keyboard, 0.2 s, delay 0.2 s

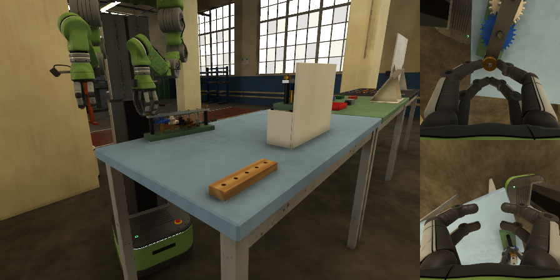R -421 97 794, 1 100 1, -40 0 92, 35, tips 18 -26 130, 18 25 131, -18 25 131, -18 -25 131. L -266 139 944, 0 100 0, 79 0 -61, 18, tips 19 16 146, 18 -17 145, -18 -5 145, -18 4 145. Base. Camera 1118, -1 27 96, 100 3 0

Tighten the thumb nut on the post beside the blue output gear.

L> w1 e3 x15
